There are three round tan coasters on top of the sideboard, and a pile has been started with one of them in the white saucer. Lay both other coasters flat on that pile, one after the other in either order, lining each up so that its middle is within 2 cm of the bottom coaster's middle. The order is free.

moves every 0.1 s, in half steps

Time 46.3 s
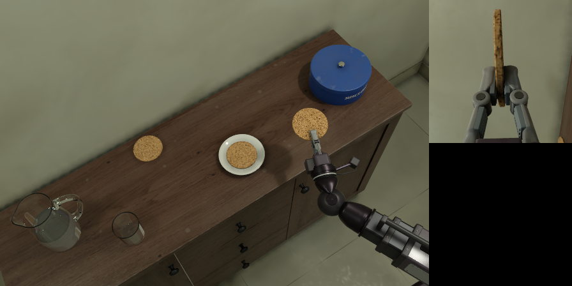C559 R539770411486485598497599515005e566778348

R500486500498500501500
hold
hold
hold
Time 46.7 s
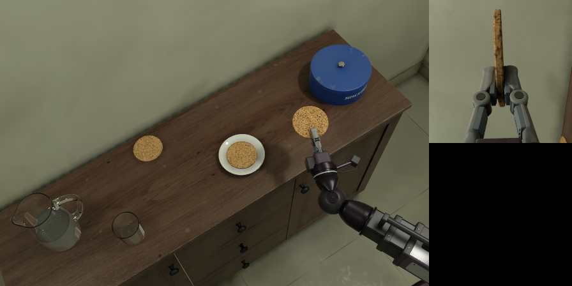C559 R539769411486486598497599514005e566776348

hold
R493504504498498501500
R485508506496496499500
R474514509491492498500
R463522515487490497500
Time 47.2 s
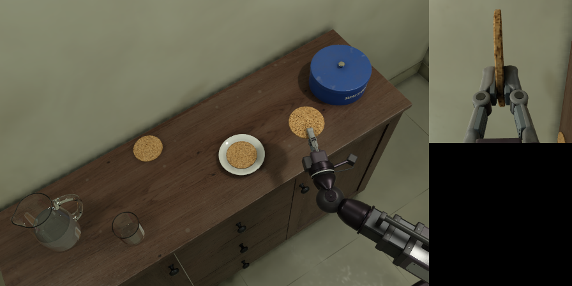C559 R537770412483488598497599512005e564776349

R453528517484486496500
R449532517482484495500
R448532515482484495500
R447532513482484495500
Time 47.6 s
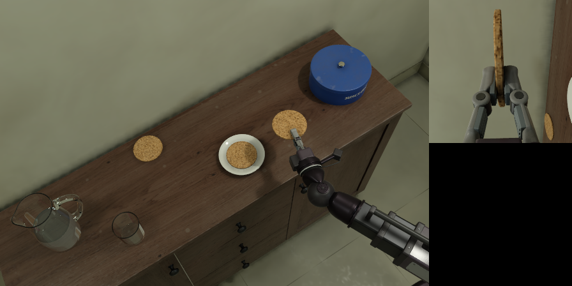C559 R526776416473501596500600499005e558776353

R449534510482484495500
R450534508481484493500
R450534508481482493500
R450534506481482493500
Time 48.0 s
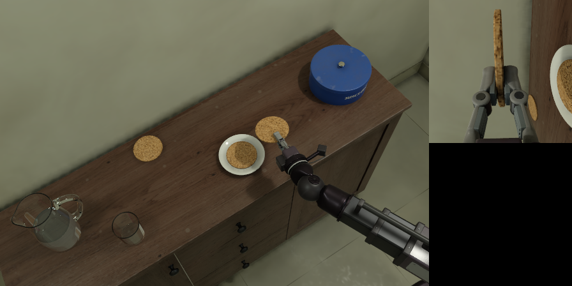C559 R513784418460517590506599484005e552776358

R454532505483484492500
R453532503483484490500
R454532500483484490500
R456532500483484490500
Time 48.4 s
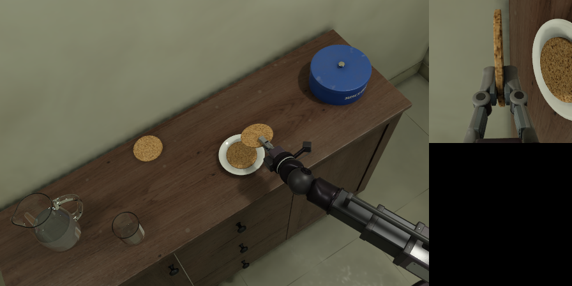C559 R503791419452531582515595473005e546776363

R460532499482482488500
R462532498484482488500
R466528497485484490500
R470524496487488491500
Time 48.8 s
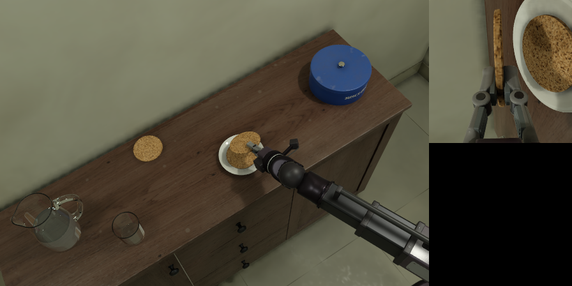C559 R494798418445544571526590465005e541776368

R481516497492492494500
R487510497495494495500
hold
hold
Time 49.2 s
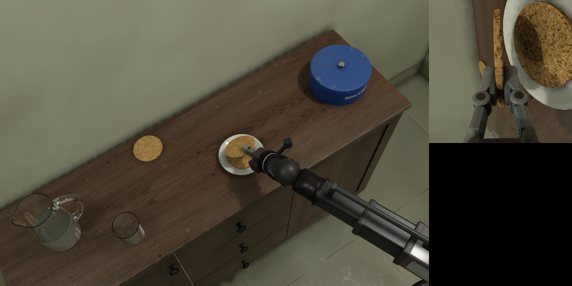C559 R491800418444549567531587462005e538776369

hold
R498504501498500499500
R497510503495500495500
R497512503495500495500
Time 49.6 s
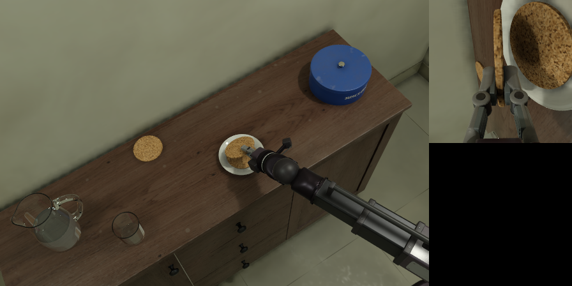C559 R490802418445552565533585460005e538776370

R499510502495500495500
R499510502495500495500
R499508502
R498504501498500499500
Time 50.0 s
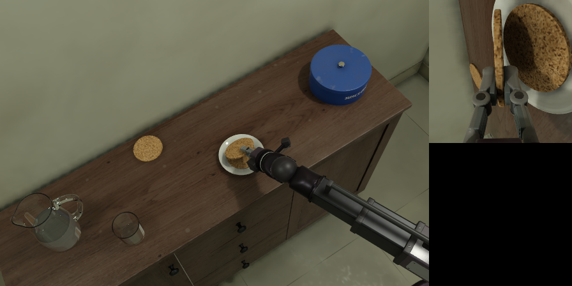C559 R490804419446555564535583457005e537776371

R500502500498500499506
hold
hold
hold
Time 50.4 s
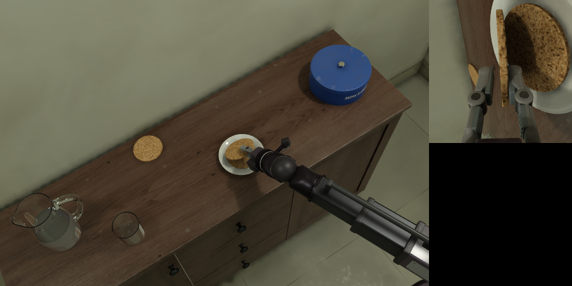C559 R490804419446556563536583457012e536776372

R500500500500500500506
R500502500499500498500
R501504498497500497506
R503508495495500497500
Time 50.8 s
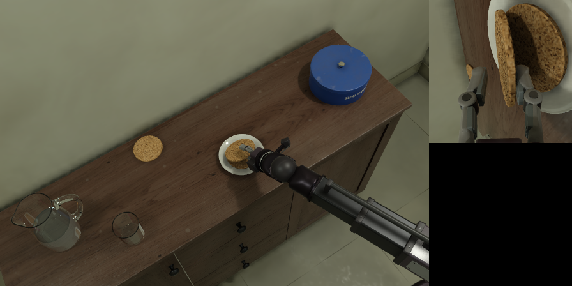C559 R490805418447558562537582455025e536776372

R505510495495500495500
R505512495494500493500
R505512495492500494500
R506512492492500494500
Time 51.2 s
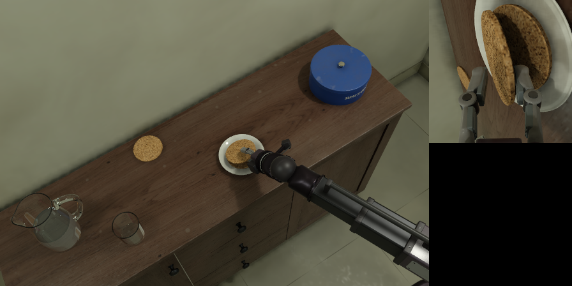C559 R491807417450563559540578451024e536776372

R508510492495500495500
R510506491497500497500
R510504491498500499500
R507502490498500499500
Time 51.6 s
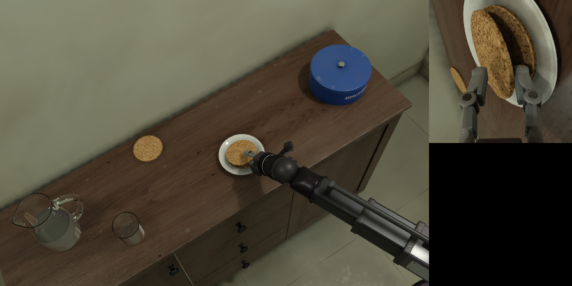C559 R493808415451565558542576450024e537776371

R507502490
R508500492
R508500492
R508500492
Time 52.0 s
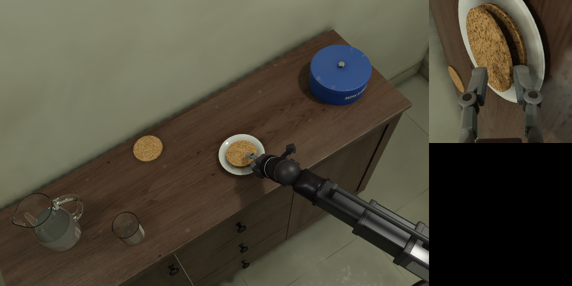C559 R495809413451566557542575449024e539776369

R506500492
hold
R502500499
hold
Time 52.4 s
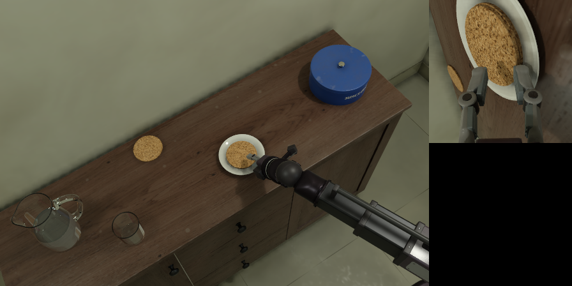C559 R496809412451566557542575449024e540776368

hold
R500498500502500501500
R498494501
R496492501505500505500
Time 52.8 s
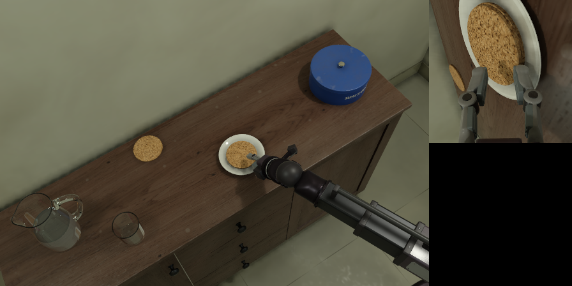C559 R496808412451565558541576450024e540776368

R494488502508500508500
R488482503509502510500
R481476505510502512500
R465474510510504514500
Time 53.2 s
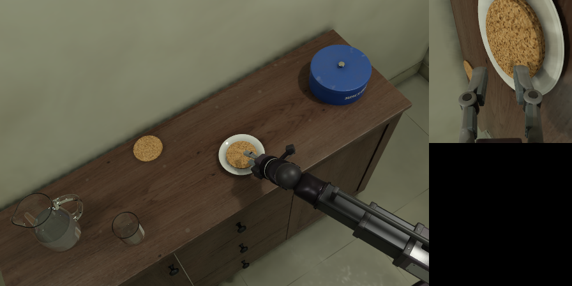C559 R492804413447556563534583455024e539776367

R449476517507506517500
R435482520500510521500
R432486523494514524500
R434490523489516526500
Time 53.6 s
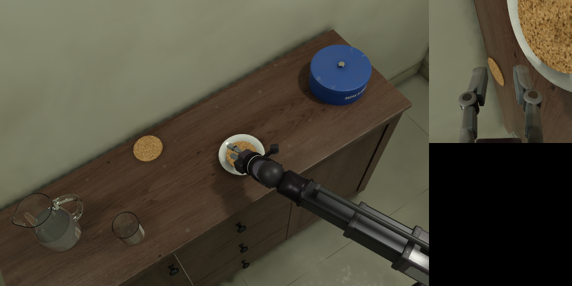C559 R479800418444548567516586452024e528776369

R438492522484516525511
R439494519484516523500
R437498520482516524500
R436502522482516524500
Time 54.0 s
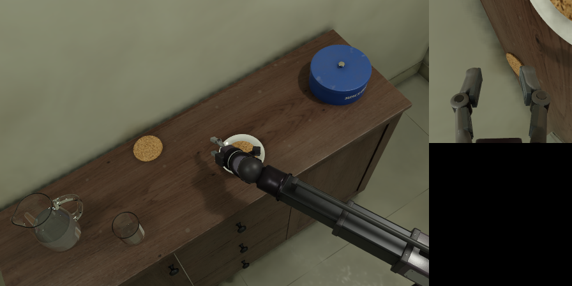C559 R465800422444547568494580440035e515776374

R432502523479516522500
R430504524479516520500
R426504525479516520500
R423508528479518520500
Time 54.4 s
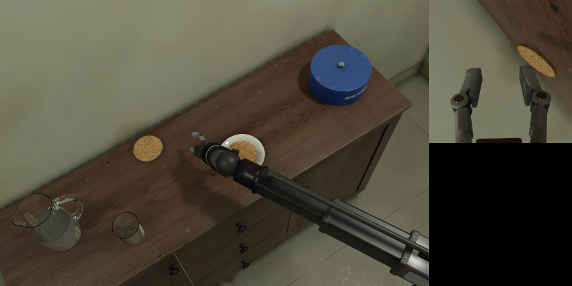C559 R449801428445549567474567430035e499776380

R423508528478518519500
R430508526476516519500
R438508522476516519500
R443510520478518519500
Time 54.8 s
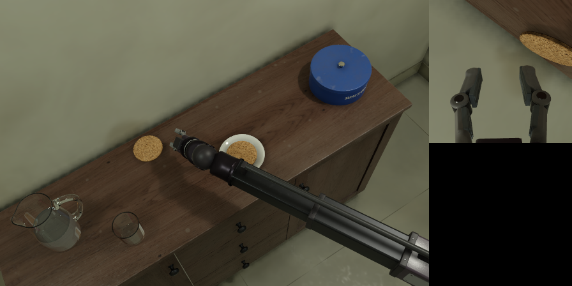C559 R436802433446553566458551425035e483776387

R447510519478518519500
R450508520478518517500
R450506520478520517500
R447508519478520517500
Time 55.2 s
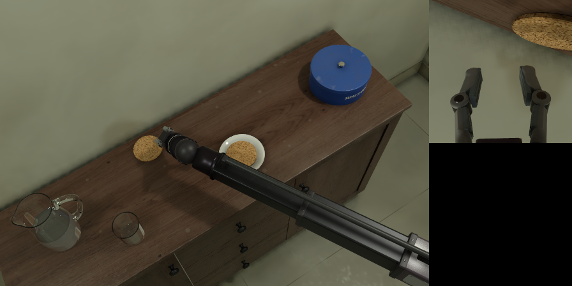C559 R423805438449557564439529426035e471776392

R447512519476518517500
R447514519475518515500
R445516520476520511500
R443520520475518507500
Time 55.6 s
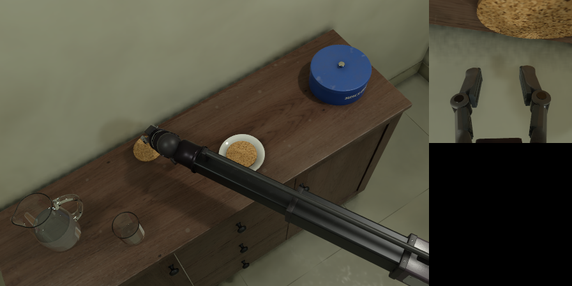C559 R412808441451562561428511431035e458776398

R445524520474516503500
R455526517476512496500
R466528512478508489500
R481524507480504489500
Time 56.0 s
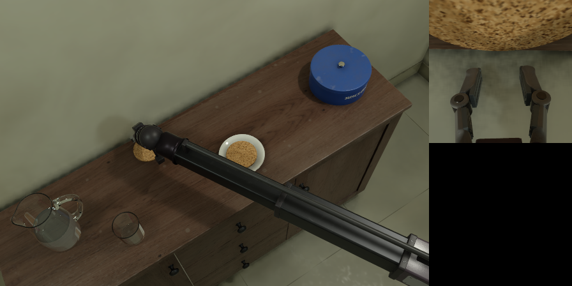C559 R402814445459575552422501438035e444776406

R491520505485502490500
R499516502487502491500
R498512501490500493500
R501508502495500495500
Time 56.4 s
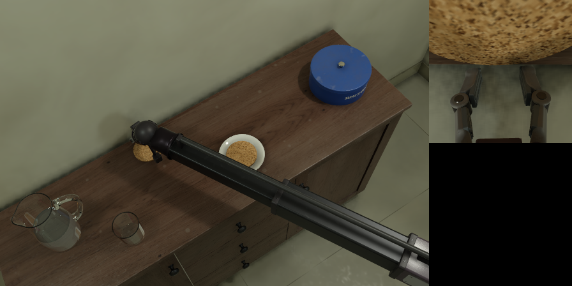C559 R401817445464582545421500438035e440776410

R500504500497500497500
hold
hold
hold
R503500497
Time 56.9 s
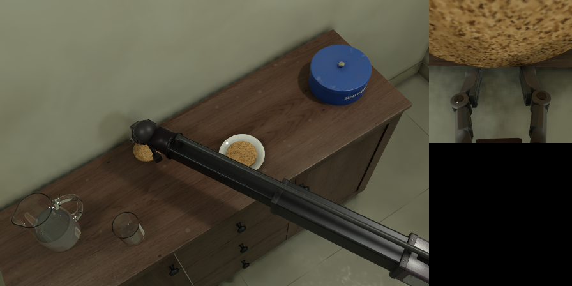C559 R401818445465583545421500438035e439776410

R506500492
R506500492
R505500495
R508500492
